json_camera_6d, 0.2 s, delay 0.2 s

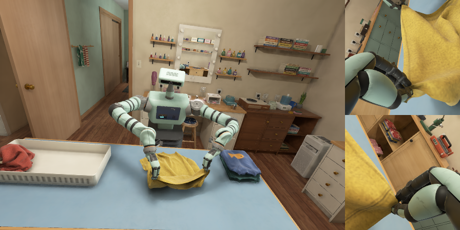R -90 301 756, -12 96 24, 46 27 -85, 0, tips 12 35 104, 18 47 106, 3 42 103. L 189 293 850, -10 97 22, 74 -8 67, 0, tips 14 -38 101, 17 -50 104, 4 -49 104. Base. Camera 1514, 11 -91 -41
{"right": {"position": [-0.090, 0.301, 0.756], "rotation": [0.881, -0.009, 0.474, 0.458, 0.270, -0.847], "gripper": 0.000, "thumb": [0.012, 0.035, 0.104], "index": [0.018, 0.047, 0.106], "middle": [0.003, 0.042, 0.103]}, "left": {"position": [0.189, 0.293, 0.850], "rotation": [-0.671, -0.225, 0.707, 0.736, -0.080, 0.673], "gripper": 0.000, "thumb": [0.014, -0.038, 0.101], "index": [0.017, -0.050, 0.104], "middle": [0.004, -0.049, 0.104]}, "base": [0.000, 0.000, 0.000]}

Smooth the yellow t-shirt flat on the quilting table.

{"right": {"position": [-0.108, 0.253, 0.764], "rotation": [0.880, -0.027, 0.474, 0.464, 0.261, -0.846], "gripper": 0.001, "thumb": [0.015, 0.052, 0.097], "index": [0.017, 0.032, 0.100], "middle": [0.004, 0.039, 0.102]}, "left": {"position": [0.180, 0.257, 0.835], "rotation": [-0.735, -0.203, 0.647, 0.672, -0.086, 0.736], "gripper": 0.000, "thumb": [0.015, -0.048, 0.097], "index": [0.017, -0.041, 0.101], "middle": [0.004, -0.044, 0.102]}, "base": [0.000, 0.000, 0.000]}
